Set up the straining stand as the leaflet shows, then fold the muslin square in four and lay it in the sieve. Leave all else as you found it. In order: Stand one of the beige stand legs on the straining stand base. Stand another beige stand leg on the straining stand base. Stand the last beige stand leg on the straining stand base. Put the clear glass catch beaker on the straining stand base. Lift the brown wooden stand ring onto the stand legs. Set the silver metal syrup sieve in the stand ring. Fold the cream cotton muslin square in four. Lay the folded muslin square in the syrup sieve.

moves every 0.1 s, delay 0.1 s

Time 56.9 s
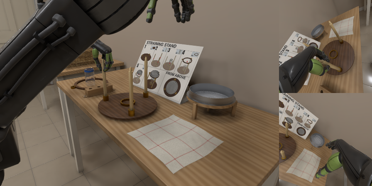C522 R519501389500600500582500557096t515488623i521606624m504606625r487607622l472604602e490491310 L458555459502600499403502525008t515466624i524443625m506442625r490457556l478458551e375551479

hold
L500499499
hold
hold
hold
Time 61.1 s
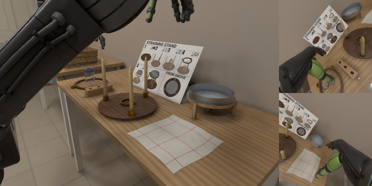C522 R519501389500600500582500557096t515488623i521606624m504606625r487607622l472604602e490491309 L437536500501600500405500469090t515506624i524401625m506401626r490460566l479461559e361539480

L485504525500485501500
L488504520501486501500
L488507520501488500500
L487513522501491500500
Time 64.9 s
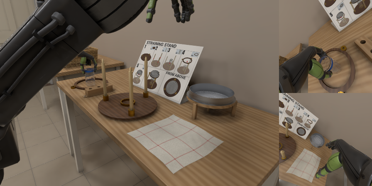C522 R519501389500600500582500557096t515488623i521606624m504606625r487607622l472604602e490491309 L421576527500600500425500434052t515486624i523419625m506419625r490460564l479460557e339549475

Lr500500497l501500498
Lr500500497l500500498
Lr500500497l500500498
hold
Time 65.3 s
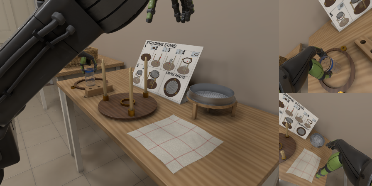C522 R519501389500600500582500557096t515488623i521606624m504606625r487607622l472604602e490491309 L421576527500600500425500434051t515487624i524421625m507421625r490460560l479460554e339549475

Lt501485498i499508499r500499498l500499498
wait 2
L500491499m500507499r499499499l500499499
L500483498e503495502
L500474498
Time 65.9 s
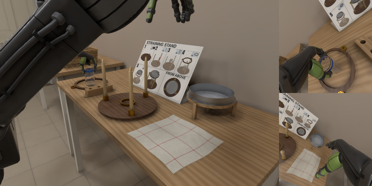C522 R519501389500600500582500557096t515488623i521606624m504606625r487607622l472604602e490491309 L421575527500600500425500434051t515487624i524421625m507421625r490459557l479459552e340549475

L500469498r500499499l500499499
L506465494500501500500
L512465489
L519470482500502500500
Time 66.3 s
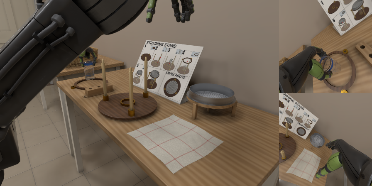C522 R519501389500600500582500557096t515488623i521606624m504606625r487607622l472604602e490491310 L422563526500600500425500434051t515487624i524421625m507421625r490458556l478458551e344546477

L524474478500504500500
L525476477500504500500
L526477477500504500500
L527477477500504500500
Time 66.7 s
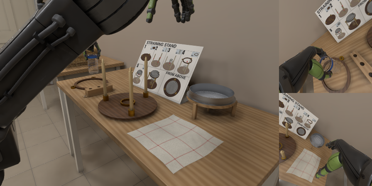C522 R519501389500600500582500557096t515488623i521606624m504606625r487607622l472604602e490491310 L430553519500600500422500437051t515487624i524421625m507421625r490458556l478458551e354544479

L527477478500503500500
L527476478500503500500
L527477478500504500500e527486499
Re500500500 L527478476500504500500
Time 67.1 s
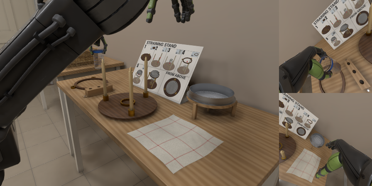C522 R519501389500600500582500557096t515488623i521606624m504606625r487607622l472604602e490491310 L443543509500600500419500442051t515487624i524421625m507421625r490458556l478458551e366541480

L525481475501504500500
L526483473
L526488471500501500500
L526490470
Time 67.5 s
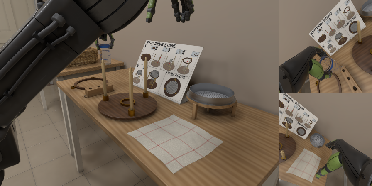C522 R519501389500600500582500557096t515488623i521606624m504606625r487607622l472604602e490491310 L453536500500600501416500446051t515487624i524421625m507421625r490458556l478458551e377535479

L525492470
L524495469
L523496468
L522498467
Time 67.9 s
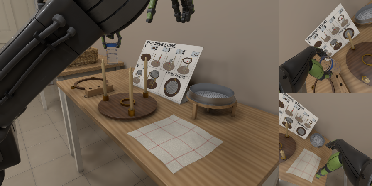C522 R519501389500600500582500557096t515488623i521606624m504606625r487607622l472604602e490491310 L466532486500600500416500446051t515487624i524421625m507421625r490458556l478458551e387533476

L522499466
L522499465
L520499465
L518499464
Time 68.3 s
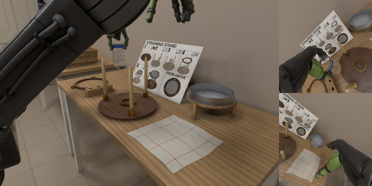C522 R519501389500600500582500557096t515488623i521606624m504606625r487607622l472604602e490491310 L476532472500600500416500446051t515487624i524421625m507421625r490458556l478458551e397531472

L516499462e517491490
L514501462e513489491
L512507465
L508521475
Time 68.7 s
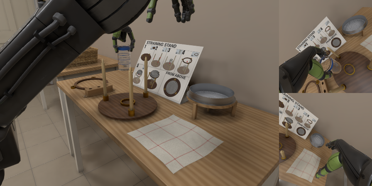C522 R519501389500600500582500557096t515488623i521606624m504606625r487607622l472604602e490491309 L483533456500600501416500446051t515487624i524421625m507421625r490458556l478458551e405528468

L504532487
L501537496
L500538499
L499538500e492521506
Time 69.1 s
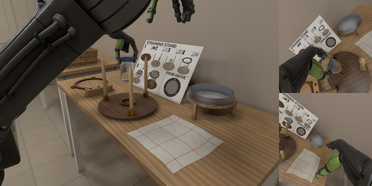C522 R519501389500600500582500557096t515488623i521606624m504606625r487607622l472604602e490491309 L486545449500600501416500446051t515487624i524421625m507421625r490458556l478458551e407535468

L498537499
L498531499
L499525499
L500517500
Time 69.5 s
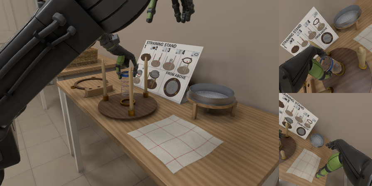C522 R519501389500600500582500557096t515488623i521606624m504606625r487607622l472604602e490491309 L486561449500600501416500446051t515487624i524421625m507421625r490458556l478458551e403544470

L499512501
L499505500
hold
L499498499
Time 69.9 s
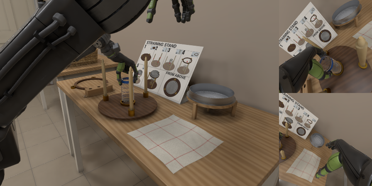C522 R519501389500600500582500557096t515488623i521606624m504606625r487607622l472604602e490491309 L486567449500600500416500446051t515487624i524421625m507421625r490458556l478458551e402547470

hold
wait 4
L499499500
L499499501
hold
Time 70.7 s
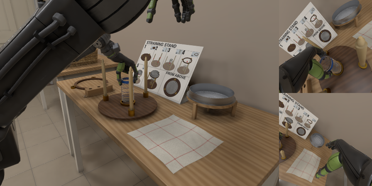C522 R519501389500600500582500557096t515488623i521606624m504606625r487607622l472604602e490491309 L486567449500600500416500446051t515487624i524421625m507421625r490458556l478458551e402547470

hold
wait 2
L498500500
L498501501
L499502501
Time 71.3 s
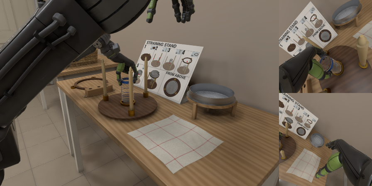C522 R519501389500600500582500557096t515488623i521606624m504606625r487607622l472604602e490491309 L485568449500600500416500446051t515487624i524421625m507421625r490458556l478458551e402548470

L499503500
L499504499
L499504499
L499503499
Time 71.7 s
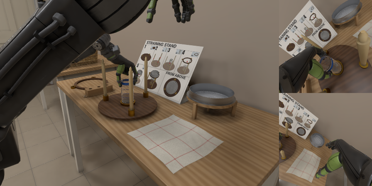C522 R519501389500600500582500557096t515488623i521606624m504606625r487607622l472604602e490491309 L485570450500600500416500446051t515487624i524421625m507421625r490458556l478458551e401549470

L499502500
L499502500
L499502499
L499501499
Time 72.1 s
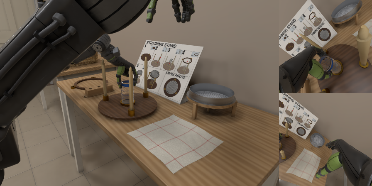C522 R519501389500600500582500557096t515488623i521606624m504606625r487607622l472604602e490491309 L485572450500600500416500446051t515487624i524421625m507421625r490458556l478458551e401550471

L499500500
L499500500t502485498m499507499r500499500
L499501499
hold
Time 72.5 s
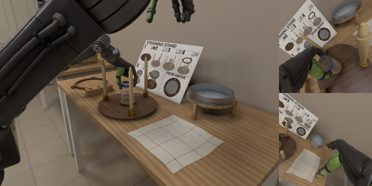C522 R519501389500600500582500557096t515488623i521606624m504606625r487607622l472604602e490491309 L485572450500600500416500446051t515487624i524421625m506421625r490457556l478458551e401550471

L499502500
L499499500
hold
hold
hold
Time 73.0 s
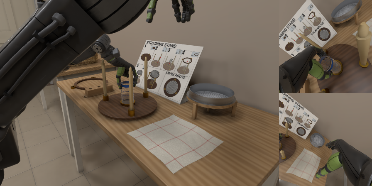C522 R519501389500600500582500557096t515488623i521606624m504606625r487607622l472604602e490491309 L485572450500600500416500446051t516487624i524421625m506421625r490457556l478458551e401550471

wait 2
Lt500492499i499505499m500504499
Lt500499500i500501500m500501500
Lt500502500i500498500m500498500
Lt500503500i500496500m500496500
Lt500508500i500491500m500490500r500501502l500501501
Lt500510500i500490500m500490500r500503503l500502503
Lt499506500r500502506l501502506
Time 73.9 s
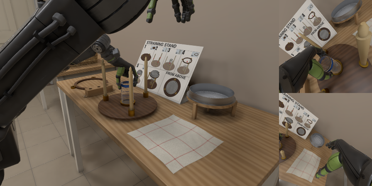C522 R519501389500600500582500557096t515488623i521606624m504606625r487607622l472604602e490491309 L485572450500600500416500446061t516491624i524415625m506416625r490457557l478458551e401550471

Li500498500r500500504l500501504
Lr500500503
Lr500500502l500500502
Lr500500502
Lr500500502
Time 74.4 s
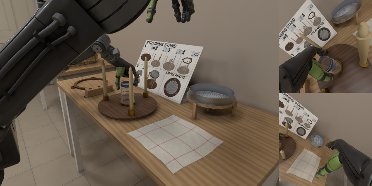C522 R519501389500600500582500557096t515488623i521606624m504606625r487607622l472604602e490491309 L485572450500600500416500446074t515498624i524409625m506409625r490459563l478460557e401550471

Lr500500502l500500501
L499496499
L499489499r500500501l501501502
L499480499l501501501
L499472499
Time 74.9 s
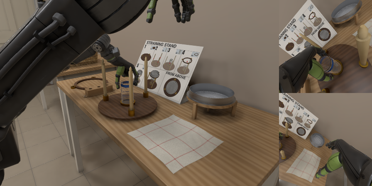C522 R519501389500600500582500557096t515488623i521606624m504606625r487607622l472604602e490491309 L485571450500600500416500446074t515498624i524409625m506409625r490459565l478460559e401549471

L500465500
L500459500
L500457500
L500457499
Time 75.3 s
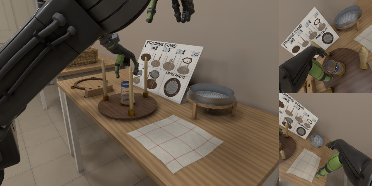C522 R519501389500600500582500557096t515488623i521606624m504606625r487607622l472604602e490491309 L485557450500600500416500446074t515498624i524409625m506409625r490459566l479461559e404542469

L500457500
L499457500e505471494
L494461503e495467498
L485467510
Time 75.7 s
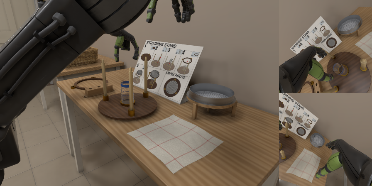C522 R519501389500600500582500557096t515488623i521606624m504606625r487607622l472604602e490491309 L486538450500600500416500446074t515498624i524409625m506409625r490459566l479461559e407531467

L476477518e475481509
L469490525500499500500
L466498528e465502516
L467502528499499500500
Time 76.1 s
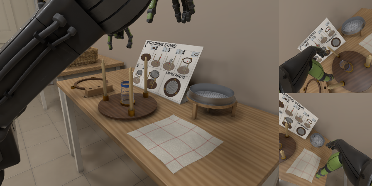C522 R519501389500600500582500557096t515488623i521606624m504606625r487607622l472604602e490491309 L477529457500600501416500446074t515498624i524409625m506409625r490459566l479461559e398522470

L467502527500498500500
L467502526
L467501525500499500500
L468501525
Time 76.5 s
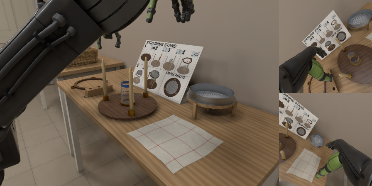C522 R519501389500600500582500557096t515488623i521606624m504606625r487607622l472604602e490491310 L463530469500600501417501444074t515498624i524409625m506409625r490459566l479461559e384526476

L468502525500499500500
L468503525500498500500e468505504
L468503526
L467503526500498500500
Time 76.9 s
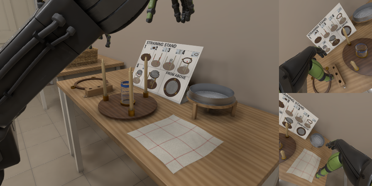C522 R519501389500600500582500557096t515488623i521606624m504606625r487607622l472604602e490491310 L449531480501600500418501443074t515498624i524409625m506409625r490459566l479461559e370530479

L467505525
L467507524500498501500
L467511523
L468514522
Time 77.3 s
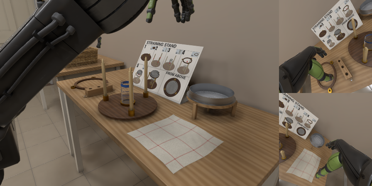C522 R519501389500600500582500557096t515488623i521606624m504606625r487607622l472604602e490491309 L437533491501600500419501441074t515498624i524409625m506409625r490459566l479461559e356533479

L469517521
L471521519
L472524517
L472526516
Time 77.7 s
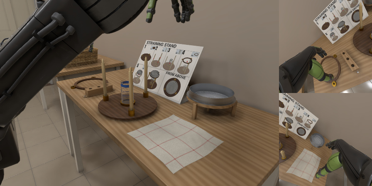C522 R519501389500600500582500557096t515488623i521606624m504606625r487607622l472604602e490491309 L422542502500600500420500440074t515498624i524409625m506409625r490459566l479461559e341537476

L473528515
L474529514
L475529513
L476530513
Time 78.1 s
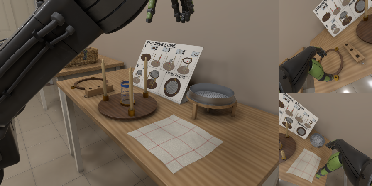C522 R519501389500600500582500557096t515488623i521606624m504606625r487607622l472604602e490491309 L410555509500600500420500440074t515498624i524409625m506409625r490459566l479461559e327539470

L479532512
L483534510
L488537508
L494539504
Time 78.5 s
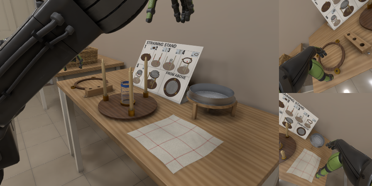C522 R519501389500600500582500557096t515488623i521606624m504606625r487607622l472604602e490491309 L401569515500600500420500440074t515498624i524409625m506409625r490459566l479461559e318538464

L497537501
L499532499
L500525498
L501518499
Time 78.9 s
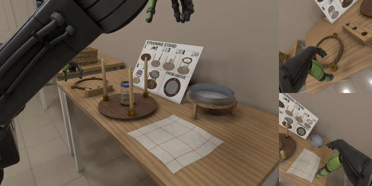C522 R519501389500600500582500557096t515488623i521606624m504606625r487607622l472604602e490491309 L399584516500600500420500440074t515498624i524409625m506409625r490459566l479461559e315537462

L501511499
L500504499
L500500499
hold
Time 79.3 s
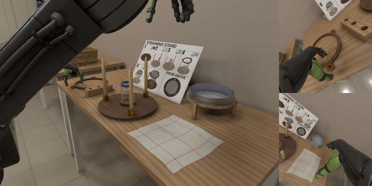C522 R519501389500600500582500557096t515488623i521606624m504606625r487607622l472604602e490491309 L399591516500600500420500440074t515498624i524409625m506409625r490459566l479461559e315537462

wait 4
L501498499
hold
hold
hold
L500500498t500495500i500505500m500505500
L500502498
L499504498t500495500i500505500m500505500
L499505498t500499500i500501500m501501500
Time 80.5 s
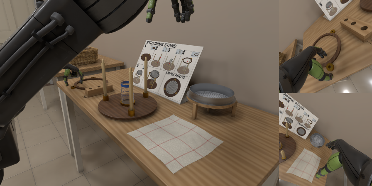C522 R519501389500600500582500557096t515488623i521606624m504606625r487607622l472604602e490491309 L400592516500600500420500440066t515494624i524413625m506413625r490459566l479461559e316537462

L499504498t500494500i500503500m500503500r500500499l500500499
L499503498t500498500i500501500m500501500r500501500l500500501
L499502499t500493500i500504500m500504500r500500499l500500499
L500501499t500501500i500501500m500501500r500500501l500500501
